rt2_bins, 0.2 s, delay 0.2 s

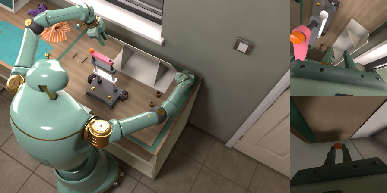R 776 -359 849, 72 26 -64, -34 94 0, 21. L 533 56 1146, 10 -32 -94, 94 34 -2, 34. Base. Camera -167 -631 2248, 41 25 -88, 52 -85 0

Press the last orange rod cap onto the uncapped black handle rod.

0 128 128 130 128 128 128 255 128 128 128 128 128 128 177 128 128 128
